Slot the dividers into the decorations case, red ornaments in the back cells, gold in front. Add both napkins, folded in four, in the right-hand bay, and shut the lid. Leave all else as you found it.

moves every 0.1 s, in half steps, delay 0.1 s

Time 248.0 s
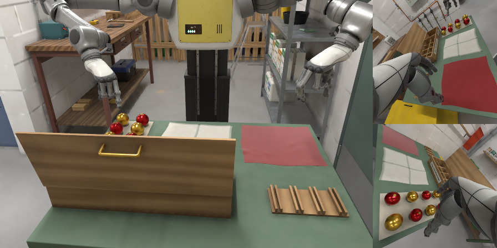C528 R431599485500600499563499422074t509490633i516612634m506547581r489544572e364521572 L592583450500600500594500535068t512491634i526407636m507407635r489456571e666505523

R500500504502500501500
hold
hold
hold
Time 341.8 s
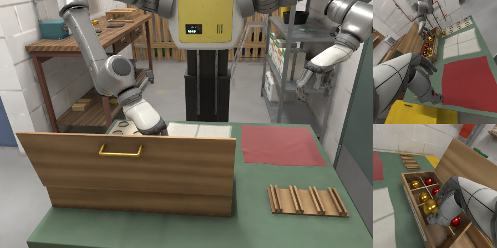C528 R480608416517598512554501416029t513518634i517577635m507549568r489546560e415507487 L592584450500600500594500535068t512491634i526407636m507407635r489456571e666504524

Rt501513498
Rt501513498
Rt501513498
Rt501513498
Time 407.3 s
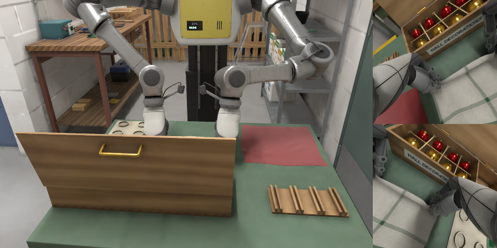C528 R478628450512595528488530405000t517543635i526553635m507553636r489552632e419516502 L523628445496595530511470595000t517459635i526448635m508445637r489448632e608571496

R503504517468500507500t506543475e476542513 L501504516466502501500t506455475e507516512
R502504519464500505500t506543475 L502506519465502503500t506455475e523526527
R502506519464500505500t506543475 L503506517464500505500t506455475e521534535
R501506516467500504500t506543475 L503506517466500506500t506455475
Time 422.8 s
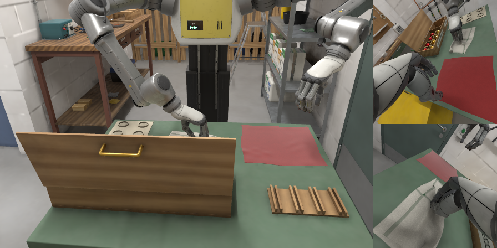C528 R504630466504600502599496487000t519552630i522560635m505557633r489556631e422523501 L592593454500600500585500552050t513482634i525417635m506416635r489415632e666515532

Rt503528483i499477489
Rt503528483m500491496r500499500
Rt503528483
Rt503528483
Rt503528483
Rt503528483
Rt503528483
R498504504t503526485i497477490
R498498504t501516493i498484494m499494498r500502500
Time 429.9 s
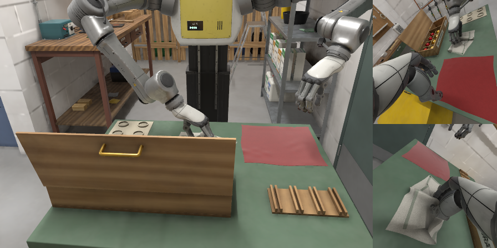C528 R505630464503600501593498465010t518545629i524567633m507575634r489593631e420524501 L592593454500600500585500552050t513482634i525417635m506416635r489415632e666515532

Rt494462503i501529501m500522501r500506500
Rt495471500i500521500m500517500
Rt497480499i500508500m500507500
R497502501t498488498m500502500
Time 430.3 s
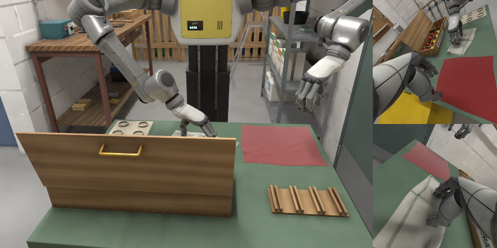C528 R505630464502600501593498464074t512507634i525597635m507597635r489599632e420524501 L592593455500600500585500552050t513482634i525417635m506416635r489415632e666514532

Rt499494499i501500500
R499502502t501505500i500497500m500497500r500498500
hold
Rt501508501
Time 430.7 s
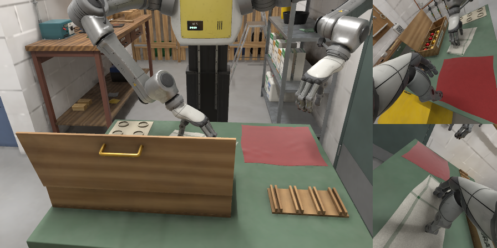C528 R505630464503600501593498465084t510499633i525598636m507599635r489598631e420524501 L592593455500600500585500552050t513482634i525417635m506416635r489415632e666514532

R499504502t501511501i500495500m500497500r500496500
Rt501525500i499488500m500493500r500494500
Rt502534497i499483499m500490499
R498504504t503538494i499481498m499487499r500494500
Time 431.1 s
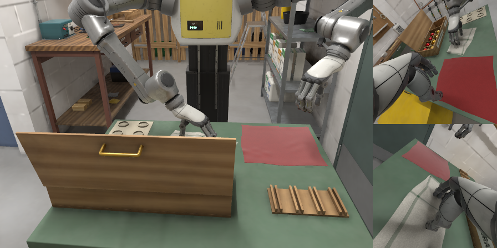C528 R505630464502600501593499464064t512511634i524589636m507593635r489593631e421523501 L592593455500600500585500552050t513482634i525417635m506416635r489415632e666514532

R498504504t501525495i500486498m499488499r500493500
R499500502t499508498i500494499m500493500r500495500
Rt496488503i501506501m500501501r499500500
Rt495474505i501515502m500509502r500505500
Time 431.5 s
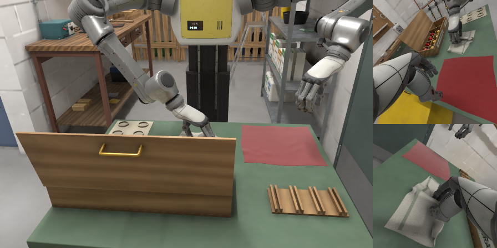C528 R505630464503600501593498465022t517540630i524574634m506581634r489586632e420524501 L592593454500600500585500552050t513482634i525417635m506416635r489415632e666514532

Rt495473503i501516501m500510501
Rt496479502i500513501m500510501
Rt497484500i500505500m500504500
Rt498488500m500501500
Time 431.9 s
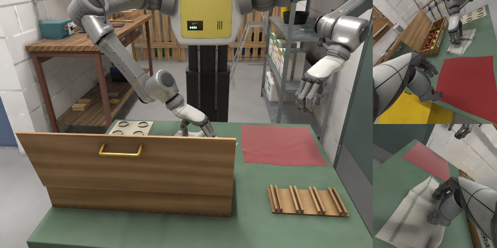C528 R506630464502600501593498464062t513514634i525591636m506592635r489591632e421523501 L592593455500600500585500552050t513482634i525417635m506416635r489415632e666514532

Rt499494500i500501500
Rt500502500i500497500m500497500r500498500
R496504503t501510500i500496500m500498500r500495500
Rt502525498i499488499m500494499
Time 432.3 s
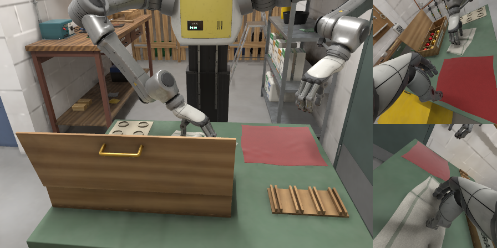C528 R505630464502600501593498464067t512508634i525591636m506591635r489590632e421523501 L592593454500600500585500552050t513482634i525417635m506416635r489415632e666515532

Rt503540492i499480497m500490498
Rt504545487i499476495m500486497r500496500
R499502502t502528491i499482496m500486498r500493500
Rt499506499i500492499m500490500r500491500
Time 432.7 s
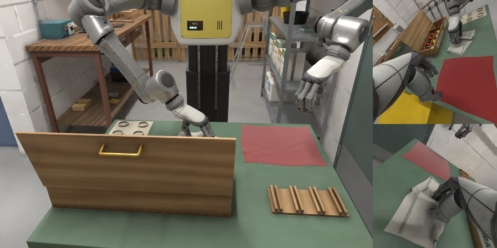C528 R505630464502600501593498465008t519549626i524568632m506579633r489585632e421524501 L592593454500600500585500552050t513482634i525417635m506416635r489415632e666515532

Rt496491505i500500501r500490500
Rt496488506i501501502m500497502r500489500
R499498502t497489505r500491500
Rt498491504i501502502r500493500
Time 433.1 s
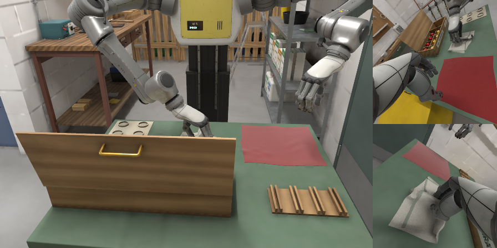C528 R505630464503600501593498464011t517542630i524567633m506571634r489572632e420524501 L592593454500600500585500552050t513482634i525417635m506416635r489415632e666514532

Rr500496500
Rr500497500
Rm500499500r500498500
Rt500503500i500497500m500497500
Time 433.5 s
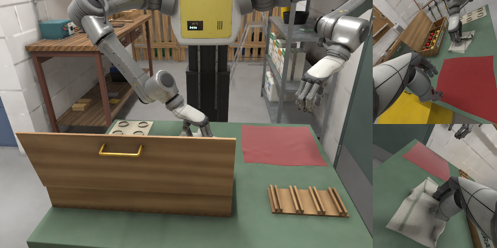C528 R505630464503600501593498464016t516537633i525568635m506570635r489566632e420524501 L592593454500600500585500552050t513482634i525417635m506416635r489415632e666514532

Rt501516495i499490497m500494499r500499500
Rt503530486i498482493m500489496r500499500
Rt504533483i497480492m500488496r500497500
Rt503528485
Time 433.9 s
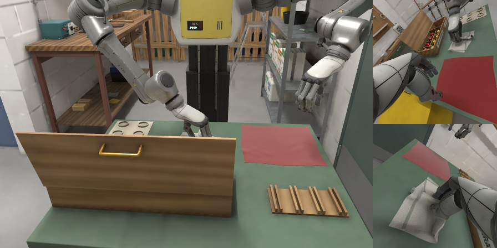C528 R505630464503600501593498464000t518548630i524562633m506565633r489565632e420524501 L592593454500600500585500552050t513482634i525417635m506416635r489415632e666514532

Rt502526486i498482492
Rt503527485i498480491m499490496r500497500
Rt503527485i498479491m499489496
Rt503527485r500497500
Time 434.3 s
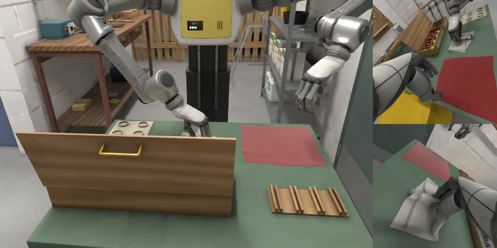C528 R505630464503600501593498465000t519549630i521564634m506563634r489561632e420524501 L592593454500600500585500552050t513482634i525417635m506416635r489415632e666514532

Rt503527485i500477491
Rt503528484m500489495
Rt503528484i499477490r500499500
Rt503529484r500499500
Rt503529484i498476489m500489495r500498500
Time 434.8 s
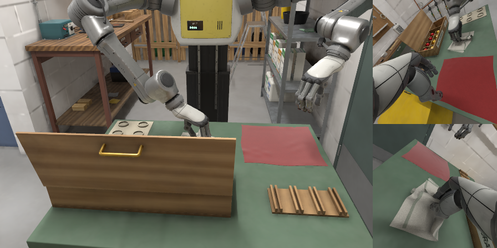C528 R505630464503600501593498464000t519549630i526563635m506563635r489559632e420524501 L592593454500600500585500552050t513482634i525417635m506416635r489415632e666514532

Rt503528484i495477490m500487495
Rt503529484
Rt503529484
Rt503529483i494477489r500499499
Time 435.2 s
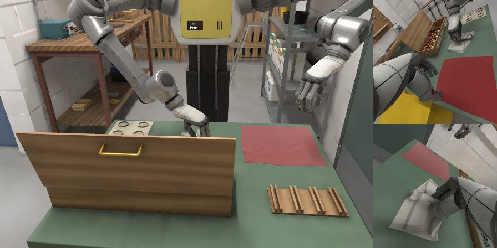C528 R505630464503600501593498464000t519550630i526562635m507563635r489558632e420524501 L592593454500600500585500552050t513482634i525417635m506416635r489415632e666514532

Rt503530483i495476489m498486494r500498500
R498500504t503530483i494476489
R498496504t503530483
R497488501t503530483i497474488
R497478501t503530483
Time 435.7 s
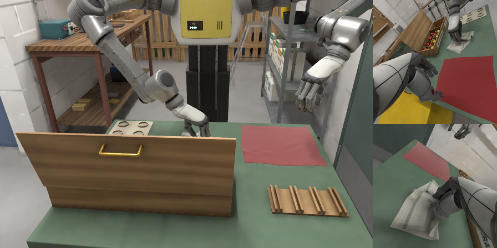C528 R505629464503600501593498464000t519550631i525564636m505562635r489556632e420523501 L592593454500600500585500552050t513482634i525417635m506416635r489415632e666515532

R499472502t503530482
R500472504t503530482
R498472504t503530482
R499470502t503530482
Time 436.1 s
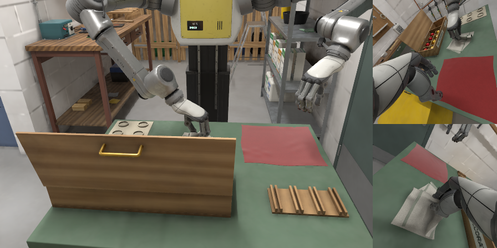C528 R505625464503600501593498464000t519550631i524564636m505561635r489556632e420519501 L592593454500600500585500552050t513482634i525417635m506416635r489415632e666514532

R499474502t503530482
R497480501t503530482
R497484501t503530482
Rt503530482
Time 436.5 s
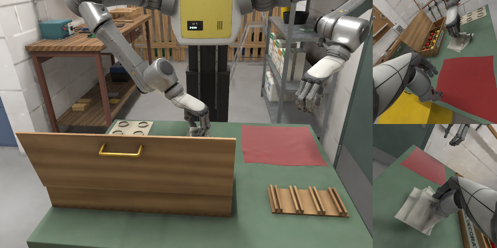C528 R505620464503600501593498464000t519550631i524564636m505561635r489556632e420513502 L592593454500600500585500552050t513482634i525417635m506416635r489415632e666514532

Rt503530482
Rt503530482
Rt503530482
Rt503530482
Rt503530482
Rt503530482
Rt503530482
Rt503530482
Rt503530482
Rt503530482
Rt503530482
R498496504t503530482
R496486503500502500500t503530482
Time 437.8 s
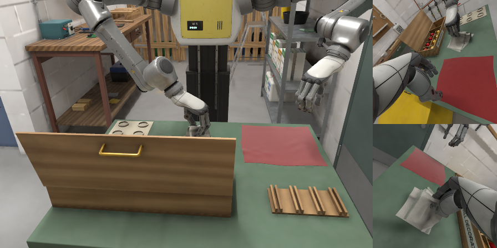C528 R505619464503600501593498464000t519550631i524564636m505561635r489556632e420513502 L592593454500600500585500552050t513482634i525417635m506416635r489415632e666514532

R496474503t503530482
R496462500499504502500t503530482
R493452501499506502500t503530482
R493446501499508502500t503530482
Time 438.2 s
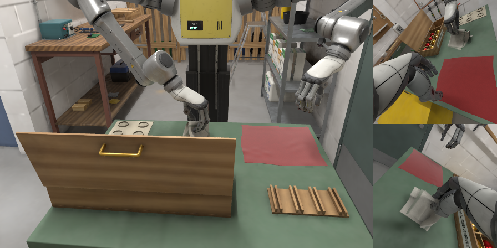C528 R504612464502600500592498462000t519550631i524564636m505561635r489556632e420506503 L592593454500600500585500552050t513482634i525417635m506416635r489415632e666514532

R493446501499508502500t503530482
R494446499499508502500t503530482
R494448499500506500500t503530482
R493448501502506501500t503530482
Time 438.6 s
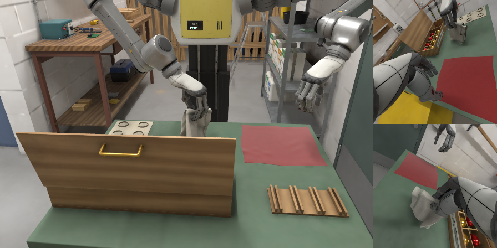C528 R503601463501600500590499457000t519550631i524564636m505561635r489556632e420495505 L592593454500600500585500552050t513482634i525417635m506416635r489415632e666514532

R493448501501506503500t503530482
R495458502499506502500t503530482
R496470503t503530482
R497484501500502500500t503530482
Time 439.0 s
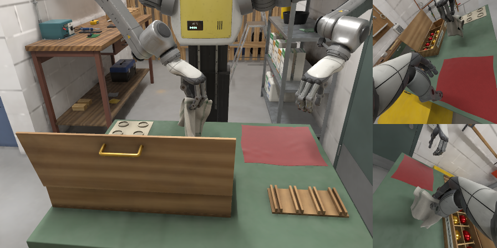C528 R503592463500600500588500453000t519550631i524564636m505561635r489556632e421486508 L592593455500600500585500552050t513482634i525417635m506416635r489415632e666514532

Rt503530482
Rt503530482
Rt503530482
Rt503530482
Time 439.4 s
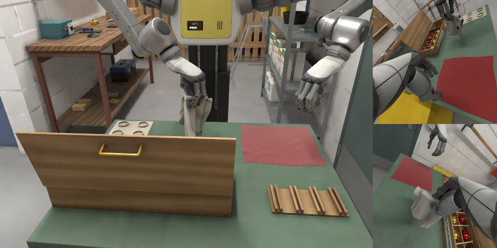C528 R502592463500600500588500453000t519550631i524564636m505561635r489556632e421485508 L592593454500600500585500552050t513482634i525417635m506416635r489415632e666514532

Rt503530482
Rt503530482
Rt503530482
Rt503530482
Rt503530482
Rt503530482
R502506501500494500500t503530482
R508522497500484500500t503530482
R511534496500482500500t503530482
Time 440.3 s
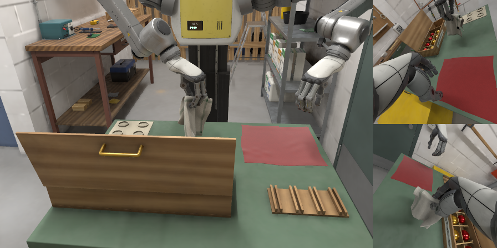C528 R503592463500600500589500454000t519550631i524564636m505561635r489556632e422486508 L592593454500600500585500552050t513482634i525417635m506416635r489415632e666514532

R505536498t503530482
R496534503t503530482
R488530507t503530482
R480526510t503530482
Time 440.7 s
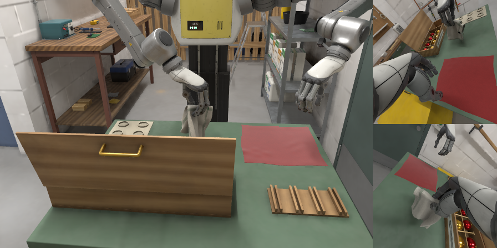C528 R504601462500600500592500462000t519550631i524564636m505561635r489556632e422494504 L592593454500600500585500552050t513482634i525417635m506416635r489415632e666514532

R474526512t503530482
R472526513t503530482
R472526513t503530482
R474524512t503530482
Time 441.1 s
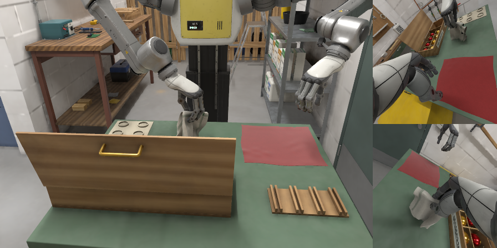C528 R499606464500600500592500461000t519550631i524564636m505561635r489556632e417500506 L592593454500600500585500552050t513482634i525417635m506416635r489415632e666514532

R477522511t503530482
R485520508t503530482
R496520505t503530482
R504522500t503530482
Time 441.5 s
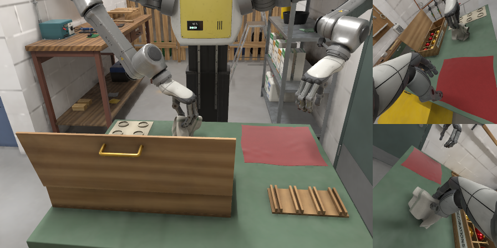C528 R495611466500600500592500461000t519550631i524564636m505561635r489556632e414504506 L592593454500600500585500552050t513482634i525417635m506416635r489415632e666514532

R512526497t503530482
R515528496t503530482
R515528496t503530482
R515526496t503530482
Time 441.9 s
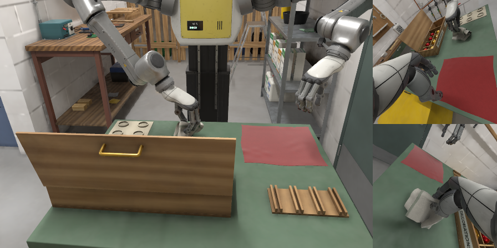C528 R498617465500600500592500461000t519550631i524564636m505561635r489556632e416510504 L592593454500600500585500552050t513482634i525417635m506416635r489415632e666514532

R513526495t503530482
R511526496t503530482
R508524497t503530482
R507524499t503530482
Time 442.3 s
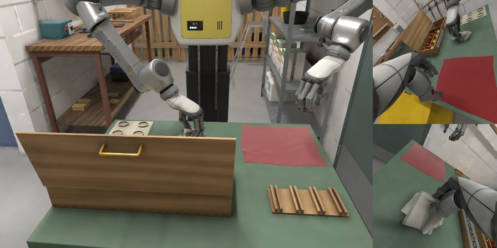C528 R501623464500600500592500461000t519550631i524564636m505561635r489556632e419516502 L592593454500600500585500552050t513482634i525417635m506416635r489415632e666514532

R506522501t503530482
R502516501t503530482
Rt503530482
Rt503530482
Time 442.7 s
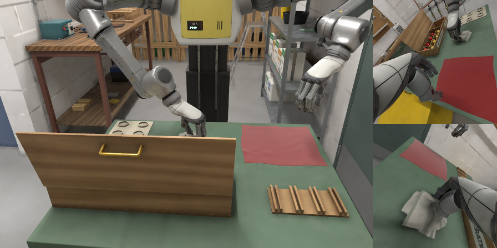C528 R502627463500600500592500461000t519550631i524564636m505561635r489556632e420520502 L592593454500600500585500552050t513482634i525417635m506416635r489415632e666514532

Rt503530482
Rt503530482
R499490502t503530482
R498476504t503530482
R498456504t503530482
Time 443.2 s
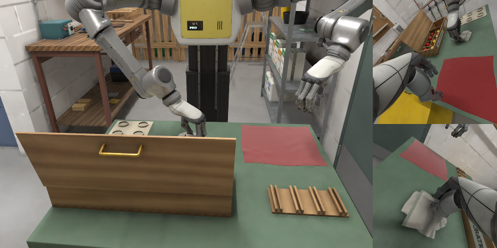C528 R502625463500600500592500461000t519550631i524564636m505561635r489556632e419518502 L592593454500600500585500552050t513482634i525417635m506416635r489415632e666514532

R499438502t503530482
R499428502t503530482
R499428502t503530482
R497428501t503530482
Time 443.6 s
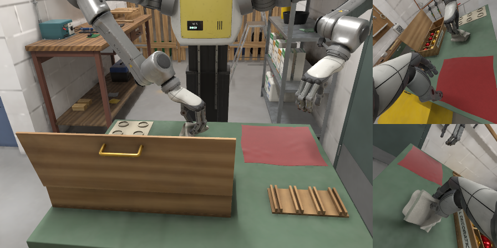C528 R502612463500600500592500461000t519550631i524564636m505561635r489556632e419505503 L592593454500600500585500552050t513482634i525417635m506416635r489415632e666514532

R495432502500502500500t503530482
R488438501502506501500t503530482
R482448500502510501500t503530482
R474458499500514500500t503530482
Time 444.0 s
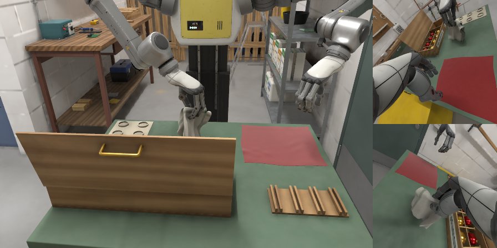C528 R500599463500600500591500458000t519550631i524564636m505561635r489556632e419492507 L592593454500600500585500552050t513482634i525417635m506416635r489415632e666514532

R464468496500520500500t503530482
R458478495500524500500t503530482
R452484493500528500500t503530482
R450488494500528500500t503530482
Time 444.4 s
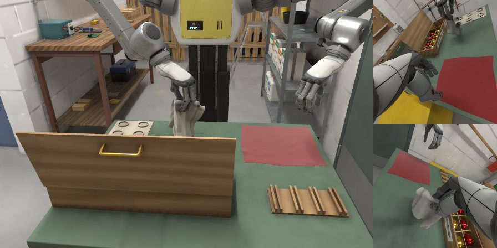C528 R492594461500600500582500443000t519550631i524564636m505561635r489556632e413488512 L592593454500600500585500552050t513482634i525417635m506416635r489415632e666514532

R448488493500530500500t503530482e477488520
R448488493499530502500t503530482e482488518
R450488494499530502500t503530482e480490519
R450490494500530500500t503530482e480494519
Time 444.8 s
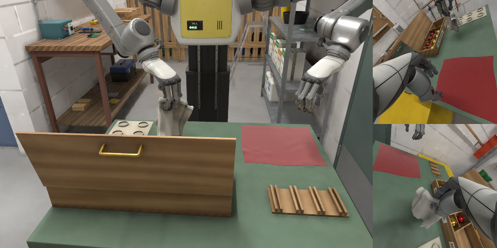C528 R482592459500600500568500427000t519550631i524564636m505561635r489556632e408486517 L592593454500600500585500552050t513482634i525417635m506416635r489415632e666514532

R448490493500530500500t503530482
R446490492500530500500t503530482i497473488
R446490492500530500500t503530482
R445492489500530500500t503530482e475506519
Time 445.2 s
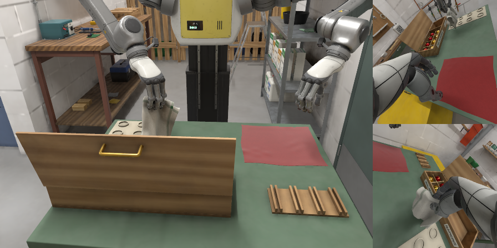C528 R471590457501600500550500413000t519550631i524564636m505561635r489556632e403484522 L592593454500600500585500552050t513482634i525417635m506416635r489415632e666514532

R442496487499530502500t504530482e467518522
R438498486499530502500t504530482e465528523
R438500486499528502500t504530482e465532523
R438500486500528500500t504530482e465534523
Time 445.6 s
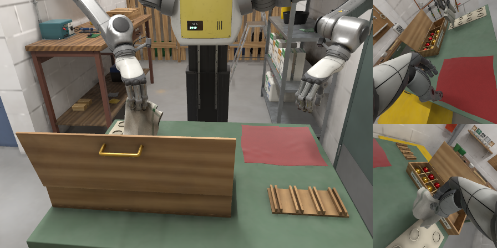C528 R458590454500600500530500405000t519550631i523564636m505561635r489556632e395489527 L592593454500600500585500552050t513482634i525417635m506416635r489415632e666515532

R436500485500530500500t504530482e473526518
R437500483499532502500t504530482
R437500483499530502500t504530482
R437500483499530502500t504530482
